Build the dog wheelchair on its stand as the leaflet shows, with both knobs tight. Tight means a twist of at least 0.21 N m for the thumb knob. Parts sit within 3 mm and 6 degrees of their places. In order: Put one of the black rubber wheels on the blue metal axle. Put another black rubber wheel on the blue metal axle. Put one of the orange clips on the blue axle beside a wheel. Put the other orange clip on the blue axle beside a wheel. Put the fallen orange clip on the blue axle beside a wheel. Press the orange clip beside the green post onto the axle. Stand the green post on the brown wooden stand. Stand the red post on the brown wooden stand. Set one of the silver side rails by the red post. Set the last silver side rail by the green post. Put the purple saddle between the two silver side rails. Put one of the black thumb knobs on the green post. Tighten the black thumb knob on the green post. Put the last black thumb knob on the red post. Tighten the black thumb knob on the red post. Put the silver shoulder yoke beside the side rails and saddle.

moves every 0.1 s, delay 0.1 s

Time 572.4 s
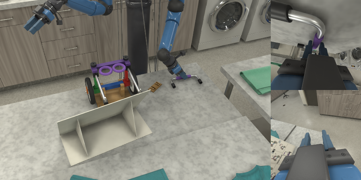C542 R376664531439543433426500567040e459677623 L582764565564576510477506597025e565677624

hold
hold
L500500500500500500494
hold
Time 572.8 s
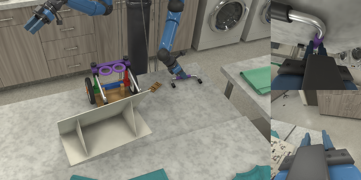C542 R376664531439543433426500567040e459677623 L582764566564576510477506597020e565677624

L500500500500500500494
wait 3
L500498500500500500490
L500497500
L500494500
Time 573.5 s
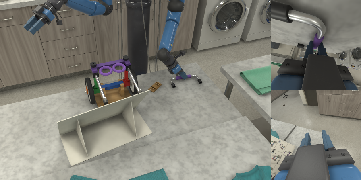C542 R376664531439543433426500567040e459677623 L582764566564576510477506597019e565677625

L500492500
L500489500
L500486501
L500484501
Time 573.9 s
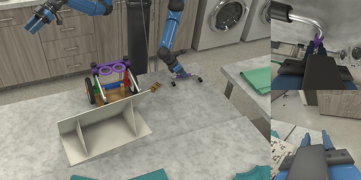C542 R376664531439543433426500567040e459677623 L582760565564576510477506597018e565677627

L500484500
L501486500
L501487501
L500489501
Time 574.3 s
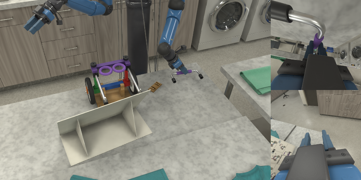C542 R376664531439542433426500567040e459677623 L582753566564577510477506597018e567677630

L500491500
L500494500
L500496499
hold
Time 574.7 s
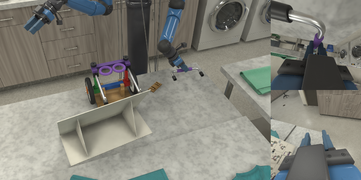C542 R376664531439542433426500567040e459677623 L582750566564576510477506597018e567677632

L500499500
hold
hold
L500498497500502500500
L499496492499503500500
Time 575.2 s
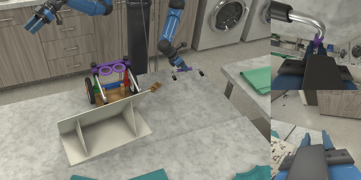C542 R376664531439543433426500567040e459677623 L582749565564576510478506597018e567677632

L498493485497505499500
L498491478496508498500
L498488471496511498500
L497485467495513498500
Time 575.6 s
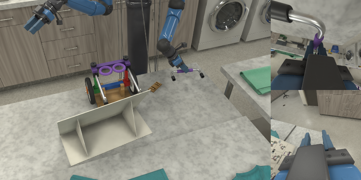C542 R376664531439542433426500567040e459677623 L581746558566575500488511599018e567677630

L496482465494514497500
L496480465494515496500
L495479464495515495500
L494478464495514495500
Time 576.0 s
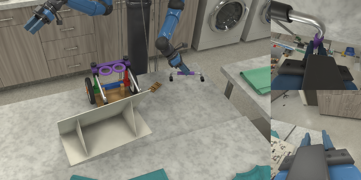C542 R376664531439543433426500567040e459677623 L580738542567571480510519598018e566677628

L493477465495514494500
L492476468495515494500
L491476469495514494500
L491476470495513493500
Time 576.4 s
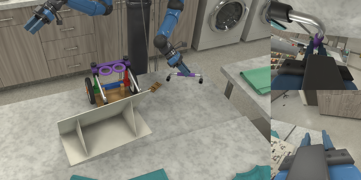C542 R376664531439543433426500567040e459677623 L576727527566563460533523591018e564677625

L490475470496514492500
L490474472496514491500
L489474473496513491500
L488475474497512491500
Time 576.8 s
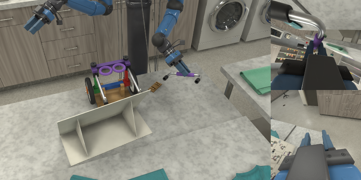C542 R376664531439543433426500567040e459677623 L572716514563552443554523581018e563676622

L488475475497512490500
L488476477497512490500
L487477478497512489500
L486477478497512489500
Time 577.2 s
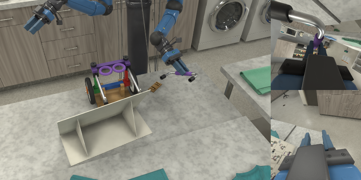C542 R376664531439543433426500567040e459677623 L566706502559540429571517568018e561675618

L485477479497511489500
L485477481498511489500
L484478483498511488500
L484478484498510488500
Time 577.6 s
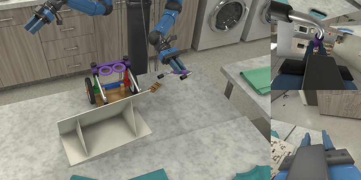C542 R376664531439543433426500567040e459677623 L560696493551528419584505554018e560675615

L483480485498510487500
L482482485498510487500
L482483486499509487500
L481483486499509487500
